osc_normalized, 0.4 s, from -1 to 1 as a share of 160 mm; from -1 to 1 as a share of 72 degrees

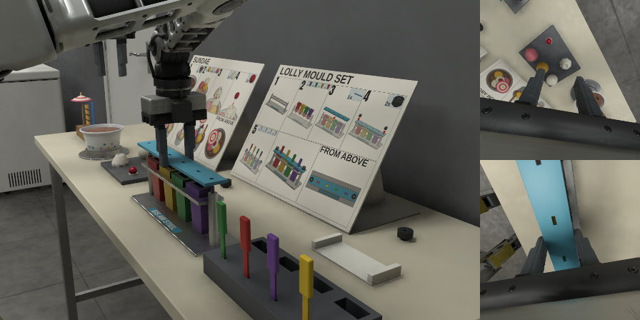R 400 37 123, 0 0 -100, 100 -4 0, 41. L 400 362 261, 1 0 -100, -62 78 -1, 46. Base. Camera 12 -776 374, 53 80 -27, 84 -55 -1

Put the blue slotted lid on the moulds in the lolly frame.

[0.005, -0.007, -0.045, 0.000, 0.000, 0.000, 0.43, 0.000, 0.000, 0.000, 0.000, 0.000, 0.000, 0.16, 0.000, 0.000, 0.000]
